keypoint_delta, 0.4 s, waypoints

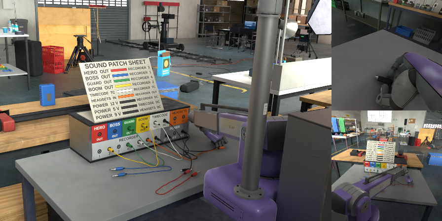R 333 750 1922, 26 89 37, 81 0 -59, 8, tips 18 29 104, 18 67 105, 7 36 87, -9 31 78, -18 32 70. Base. Camera 751, 1 28 96, 100 -4 0

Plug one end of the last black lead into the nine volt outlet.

R501504500t500500500i500499500m500500500r500500499l501501500 B500500500
